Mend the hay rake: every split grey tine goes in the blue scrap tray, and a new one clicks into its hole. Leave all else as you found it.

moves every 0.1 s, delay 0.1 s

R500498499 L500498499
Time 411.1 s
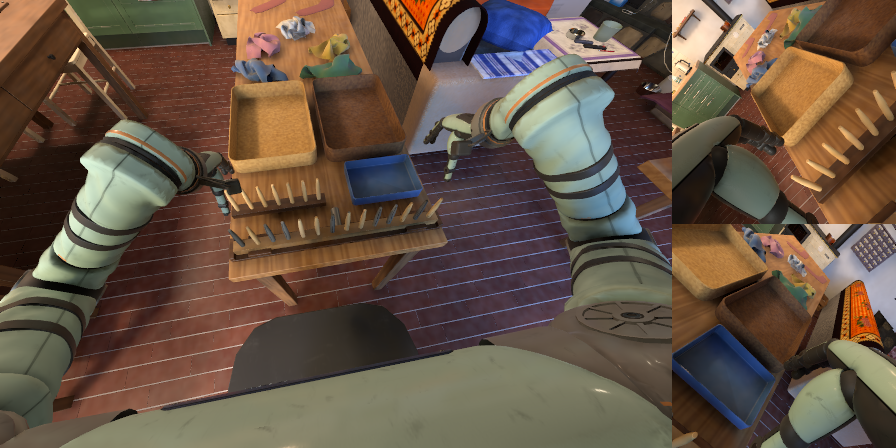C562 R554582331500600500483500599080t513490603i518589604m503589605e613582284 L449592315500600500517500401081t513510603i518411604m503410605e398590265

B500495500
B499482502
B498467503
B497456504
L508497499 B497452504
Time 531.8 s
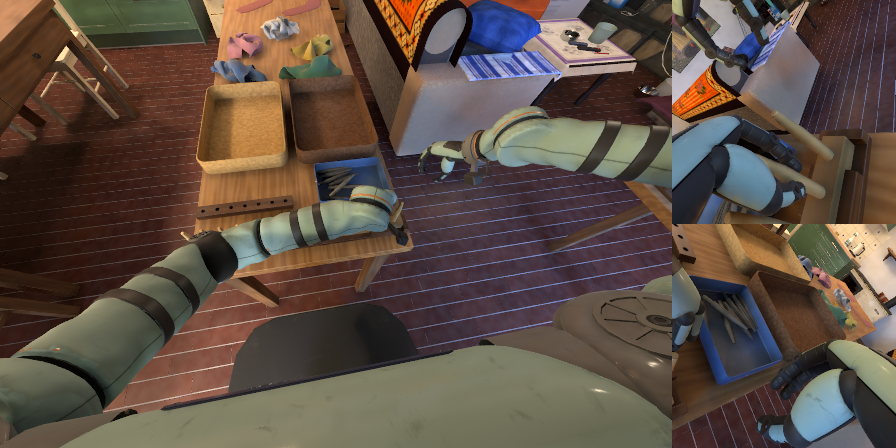C562 R561607341500600500441500581025t512520604i520558606m505558605e627540276 L534627323505600506452508413006t512471604i520451605m504452605e449594281

L498470499t500502500i500498500m500498500e501490508
L496461500t500506500i500495500m500493500e500487511
L492458502t500511500i500490500m500488500e498487511
L480462507i500491500e487487511
L468468511t501506500i500494500m501493500e473479515
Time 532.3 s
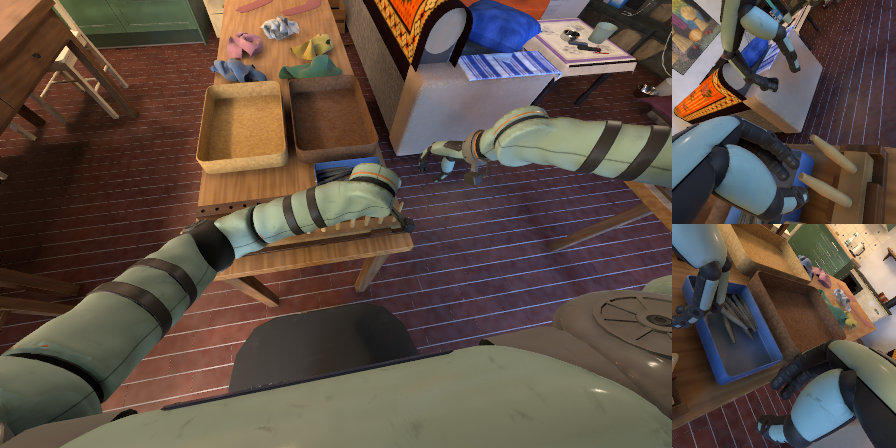C562 R561607341500600500441500581025t512520604i520558606m505558605e627539276 L533611324506600506452508413019t512477604i520445605m504445605e448589284

L466474511e467475515
L471479510i500499500e473479510
L483488505e485489505
L494495501
hold
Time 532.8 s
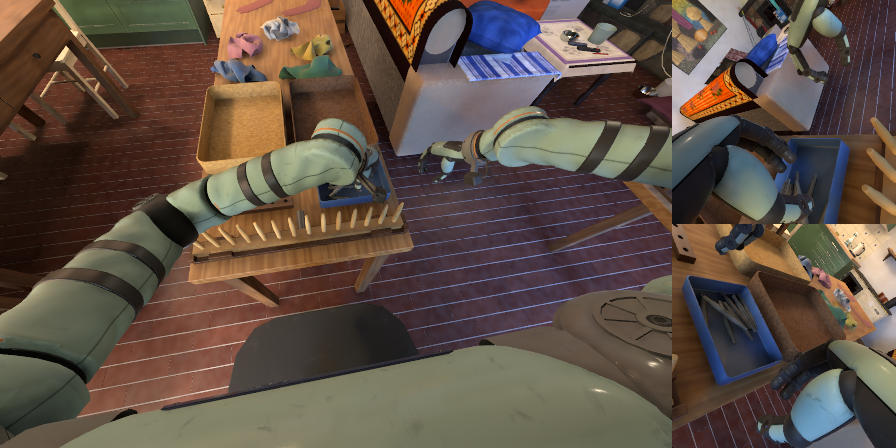C562 R561607341500600500441500581025t512520604i520558606m505558605e627539276 L518599329506600506452508413032t513483604i520439605m505438605e435580290

hold
hold
hold
hold
hold
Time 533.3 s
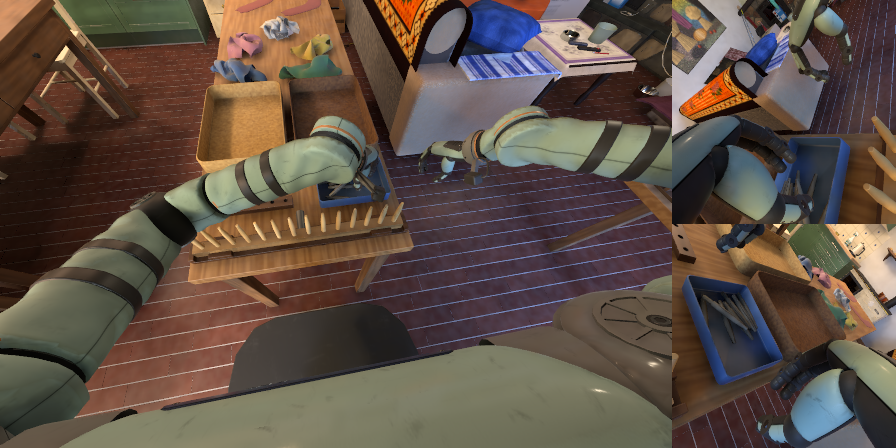C562 R561607341500600500441500581025t512520604i520558606m505558605e627539276 L518599329505600506452508413032t513483604i520439605m505438605e435580290

hold
hold
hold
hold
hold
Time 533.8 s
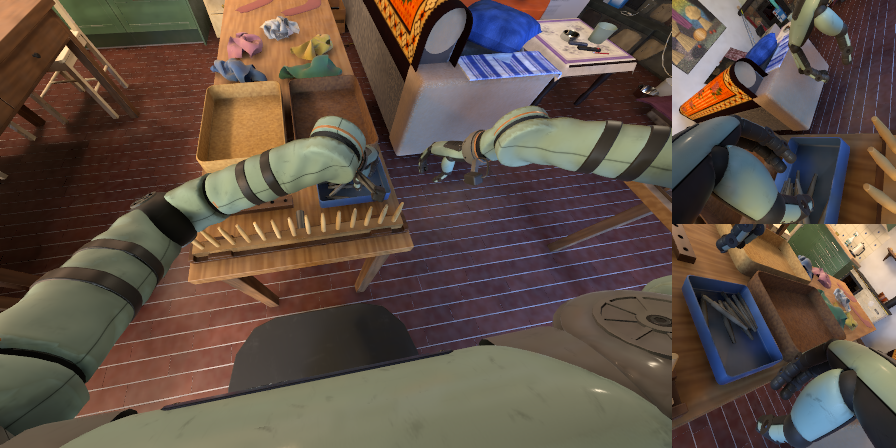C562 R561607341500600500441500581025t512520604i520558606m505558605e627539276 L518599329505600506452508413032t513483604i520439605m505438605e435580290

hold
hold
hold
hold
hold
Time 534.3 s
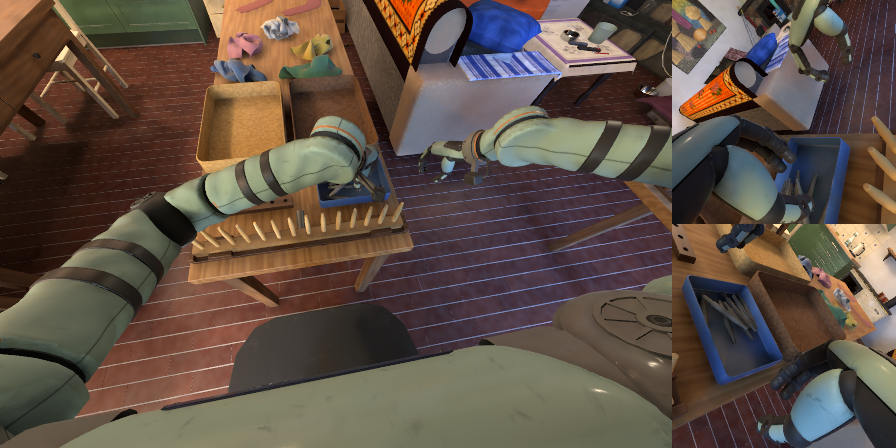C562 R561607341500600500441500581025t512520604i520558606m505558605e627539276 L518599329505600506452508413032t513483604i520439605m505438605e435580290

done
